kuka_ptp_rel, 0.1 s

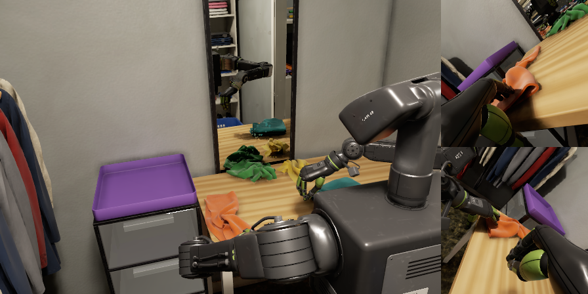R joints 80 43 -83 100 95 -46 -24, 499 -54 952, 13 14 -98, 25 95 17, 0, tips 14 43 123, 21 51 126, 4 49 124, -13 51 122, -28 53 109. L joints 52 30 -99 110 -13 -104 110, 470 142 792, 46 21 -87, -79 -35 -50, 96, tips 15 8 124, 21 -102 125, 4 -103 125, -13 -103 122, -27 -100 104. Torso joints 403. Base. Camera -409 413 1580, 90 -18 -40, -22 -97 -6

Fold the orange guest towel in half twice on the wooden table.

L: PTP_REL {A1 -0.25, A2 0.29, A3 -0.92, A4 0.05, A5 -1.72, A6 0.38, A7 0.46}
L: GRIP(95.6)
L: SET_middle({middle_x 0.0, middle_y 1.1, middle_z 0.0})
